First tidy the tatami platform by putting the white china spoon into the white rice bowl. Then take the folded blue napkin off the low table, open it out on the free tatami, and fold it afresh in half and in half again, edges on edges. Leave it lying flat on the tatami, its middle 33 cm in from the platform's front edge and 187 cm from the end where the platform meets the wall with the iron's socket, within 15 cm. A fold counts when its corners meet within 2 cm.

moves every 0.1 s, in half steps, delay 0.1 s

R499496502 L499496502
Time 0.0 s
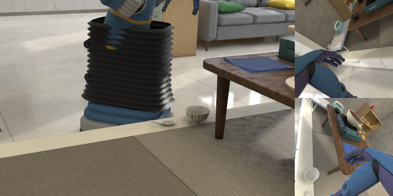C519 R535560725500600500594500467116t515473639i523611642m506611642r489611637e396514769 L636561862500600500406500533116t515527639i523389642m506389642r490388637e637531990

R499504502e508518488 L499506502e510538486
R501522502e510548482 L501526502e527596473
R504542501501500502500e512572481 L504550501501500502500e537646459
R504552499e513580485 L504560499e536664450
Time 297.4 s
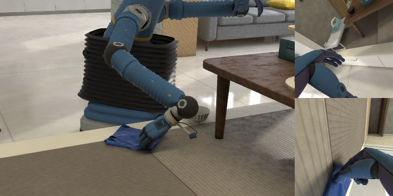C519 R503682646464576553421505439000t516529644i515546642m506535580r491532570e467610730 L636580862500600500406500533116t515527639i523389642m506389642r490388637e649585973

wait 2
Rt499501500
Rt499504500i501492497m501499499r500500499
Rt500506500i502491496m501500496r500500496
hold
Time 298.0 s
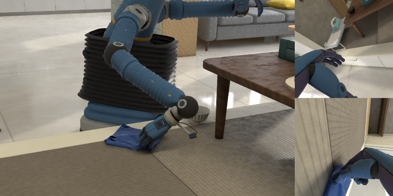C519 R503682646464576553421505439000t516528644i515544643m506535580r491532570e467610730 L636580862500600500406500533116t515527639i523389642m506389642r490388637e649585973

Rt499507500m500500496r500500496
Rm500500496r500501496
Rm500500496
Rm500500496r500501497
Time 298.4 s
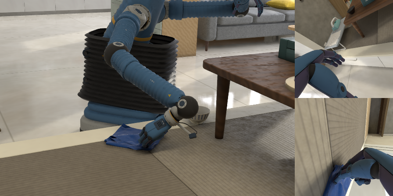C519 R503682646464576553421505439000t516529644i516543643m506535578r491532564e467610730 L636580862500600500406500533116t515527639i523389642m506389642r490388637e649585973

Rr500501498
R499492504m501500496
R499488504497500497500
R496478507495500496500
R495466511492502493500m500500496
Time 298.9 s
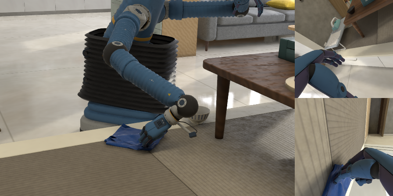C519 R503681647464577552421505438000t516529644i516543643m506536576r491534561e466609730 L636580862500600500406500533116t515527639i523389642m506389642r490388637e649585973

R494458513490502493500
R494456513490502493500
R495464511492502493500
R495474509m501500496
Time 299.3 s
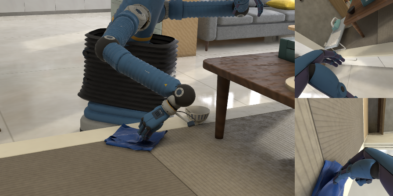C519 R502674649469583547421505439000t516529644i516543643m506536575r491534561e457603730 L636580862500600500406500533116t515527639i523389642m506389642r490388637e649585973

R498486506499502498500
R499492504
R499494502
hold
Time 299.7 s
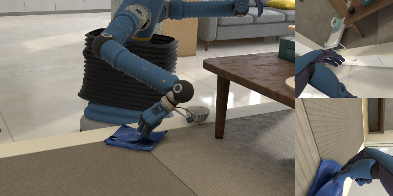C519 R502672649470584546420505440000t516529644i516543643m506536575r491534561e454601731 L636580862500600500406500533116t515527639i523389642m506389642r490388637e649585973

hold
hold
hold
R499496502
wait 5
R496488507495500496500
R493480515490500493500
R486464525481502486500
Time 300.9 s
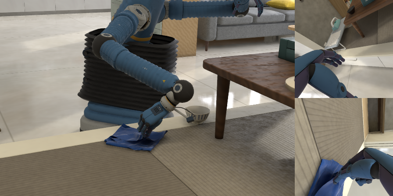C519 R502672650471584545421505440000t516529644i516543643m506536575r491534561e453600731 L637580862500600500406500533116t515527639i523389642m506389642r490388637e649585973

R485456535475504480500
R481452542471504479500
R480458544471504477500
R480466544470504476500e423434535
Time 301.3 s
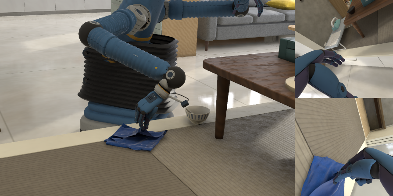C519 R500665655482594530420504440000t516529644i516543643m506536575r491534561e437585735 L636580862500600500406500533116t515527639i523389642m506389642r490388637e649585973

R482470545470506476500
R482478547471506477500
R480482546471504477500
R478486546471504477500
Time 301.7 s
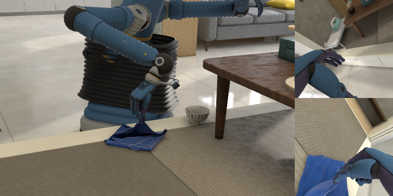C519 R497660663499600509419504442000t516529644i516543643m506536575r491534561e420571744 L636580862500600500406500533116t515527639i523389642m506389642r490388637e649585973

R480490546471504479500
R480494546471504479500
R479498548471504479500
R479502548469504478500
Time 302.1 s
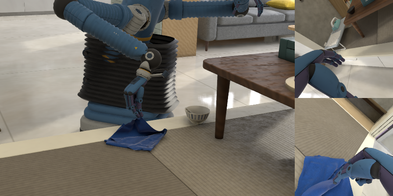C519 R494659672514598487418504443000t516529644i516543643m506536575r491534561e407560754 L636580862500600500406500533116t515527639i523389642m506389642r490388637e649586973

R480508546469504478500
R480512546471506479500
R480514546471506479500e467504526
R480516546471504479500e470514522
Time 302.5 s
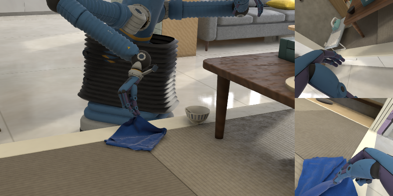C519 R490661680528589465417504445000t516529644i516543643m506536575r491534561e398555762 L636580862500600500406500533116t515527639i523389642m506389642r490388637e649586973

R481520542470504481500e463540520
R482516532477504485500e454570520
R489514522485502489500e454592520
R493512517486502492500e459596519
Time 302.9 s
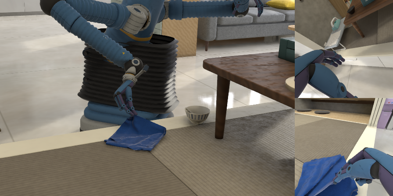C519 R487664687538576447416505447000t516529644i516543643m506536575r491534561e389562768 L636580862500600500406500533116t515527639i523389642m506389642r490388637e649586973

R493512517488502492500e465594521
R493510515488502492500e468594524
R491514516486502492500e469598528
R492520520484504491500e469610534
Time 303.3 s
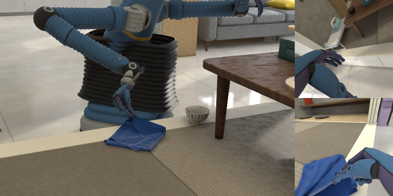C519 R485667690541569440415505447000t516529644i516543643m506536575r491534561e379581774 L636580862500600500406500533116t515527639i523389642m506389642r490388637e649585973

R491520522483504488500e471612541
R492520520483502488500e476608545
R493516517486502492500e484592539
R495512515490502493500e491570531
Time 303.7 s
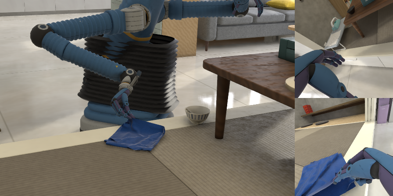C519 R484672694545558432414505449000t516529644i516543643m506536575r491534561e373604784 L636580862500600500406500533116t515527639i523389642m506389642r490388637e649586973

R497504510e497540516
Re501514502
hold
hold
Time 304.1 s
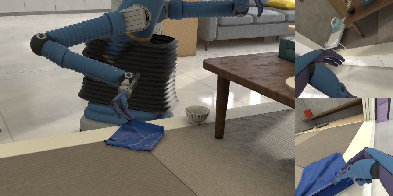C519 R484673695546553429414505449000t516529644i516543643m506536575r491534561e371613788 L636580862500600500406500533116t515527639i523389642m506389642r490388637e649586973

hold
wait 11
R500502500
R500508500
R499518498e508516494
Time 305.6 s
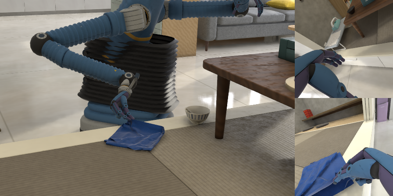C519 R484674695546553429414505449000t516529644i516543643m506536575r491534561e371613788 L636580862500600500406500533116t515527639i523389642m506389642r490388637e649586973

R497526497e506530502
R494530498498500499500e505534506
R493524502e503534509
R488520511496500499500e496536522
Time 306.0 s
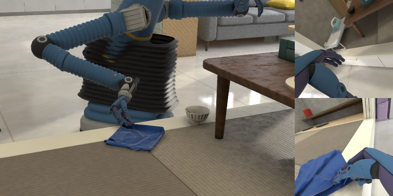C519 R483679694546553428414506449000t516529644i516543643m506536575r491534561e371618789 L636579862500600500406500533116t515527639i523389642m506389642r490388637e649585973

R488508517493498496500e492538533
R487502521491498495500e488538540
R490498520491498495500e490538539
R491498516493500496500t499506500i501493497e493532531
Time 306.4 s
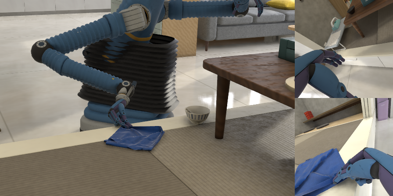C519 R481683697547549427415505448000t516529644i516543643m506536575r491534561e369625796 L636580862500600500406500533116t515527639i523389642m506389642r490388637e649585973

R495498511r500500501e494520519
R498496506499498498500t499505500
Rm500499497
Rr500500501
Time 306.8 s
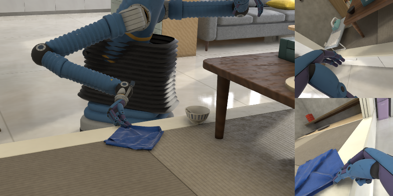C519 R480683699549546426415505447000t516529644i516544643m506536575r491534562e368629801 L636580862500600500406500533116t515527639i523389642m506389642r490388637e649585973

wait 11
Ri501494497
Rt499503500i500498498m501499499r500499502
Rt499499500i500507499m500500502r500498505
Rt498496500i499514499m500499504r500498506
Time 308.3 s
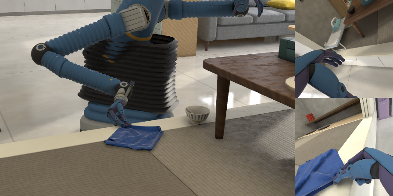C519 R480683699549545426415505447000t516528644i516544643m506535575r491533564e368629802 L636580862500600500406500533116t515527639i523389642m506389642r490388637e649585973

Rt498495500i499515500m500499504r500499505
Ri499509500m500500502
Rt499499500i500503500m500500502
hold
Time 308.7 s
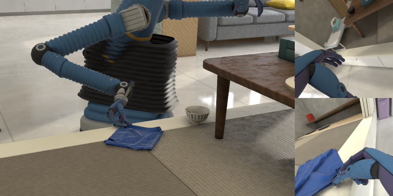C519 R480683699549545426415505447007t516524644i515559642m506534579r491531570e368629802 L636580862500600500406500533116t515527639i523389642m506389642r490388637e649585973

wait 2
R496496505
R493494510
R488486517503500503500
R483478520508498507500
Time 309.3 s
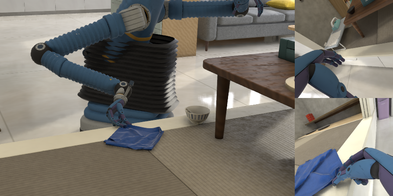C519 R479683701549546426415505447007t516524644i515559642m506534579r491531570e367629803 L636580862500600500406500533116t515527639i523389642m506389642r490388637e649585973

R480468511517494512500
R479460500523490515500
R483456493524490518500
R485458493524490516500
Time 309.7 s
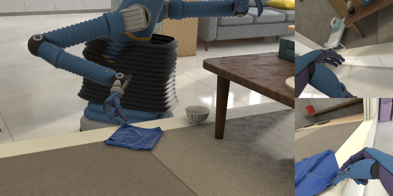C519 R475677703548559435417505444007t516524644i515559642m506534579r491531570e364618803 L636580862500600500406500533116t515527639i523389642m506389642r490388637e649585973

R489466495519492512500
R493476496512494508500
R496488499t499499499m500500502
R498494501
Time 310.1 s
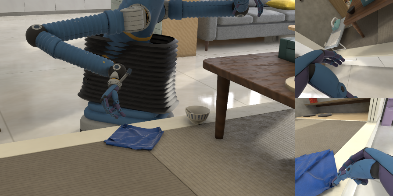C519 R473672702546570445420506440007t516524644i515559642m506534579r491531570e363605801 L636580862500600500406500533116t515527639i523389642m506389642r490388637e649586973

Rt499499499
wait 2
R506496495t499503499i500497500
R512496487498502499500t499505498i500495500
R523498473496506499500t499505498i500495500m500500502
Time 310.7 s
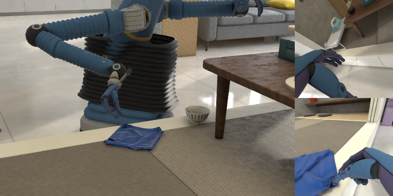C519 R473672702546570445420505440004t516527644i515559642m506534580r491531570e363605800 L636580862500600500406500533116t515527639i523389642m506389642r490388637e649586973

R532500464495508496500t499505498i500495500
R534508462493506496500t499504498i500495500
R527518473493504496500t498502499i500494500
R515528486495504496500t498499499i500494500
